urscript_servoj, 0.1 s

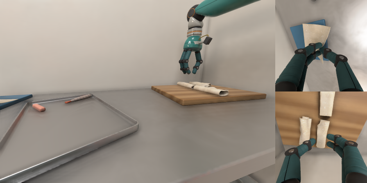R joints 125 77 -98 63 109 -90 -83, 602 -427 949, 0 0 -100, -7 100 0, 29, tips 0 -24 146, 12 23 146, -12 23 146. L joints 109 95 -77 115 91 -68 34, 536 313 917, 34 -8 -94, -91 21 -35, 0, tips 0 4 146, 12 -6 148, -12 -5 147. Torso joints 381. Base. Head -18 12. Camera 184 -29 958, 93 -30 -21, -31 -95 0
servoj([2.1827, 1.3503, -1.7047, 1.1070, 1.9042, -1.5669, -1.4521]) # right
rq_move(196) # right
set_thumb([0.000, -0.024, 0.146]) # right
set_index([0.012, 0.023, 0.146]) # right
set_middle([-0.012, 0.023, 0.146]) # right
servoj([1.9031, 1.6596, -1.3515, 2.0033, 1.5848, -1.1855, 0.5944]) # left
rq_move(255) # left
set_thumb([0.000, 0.004, 0.146]) # left
set_index([0.012, -0.006, 0.148]) # left
set_middle([-0.012, -0.005, 0.147]) # left
set_torso([0.381])
set_base([0.000, 0.000, 0.0000])
set_head([-0.3126, 0.2092])

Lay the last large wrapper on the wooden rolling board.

rq_move(195) # right
servoj([1.9078, 1.6560, -1.3476, 1.9964, 1.5892, -1.1940, 0.5921]) # left
set_thumb([0.000, -0.004, 0.142]) # left
set_index([0.012, 0.003, 0.144]) # left
set_middle([-0.012, 0.002, 0.144]) # left
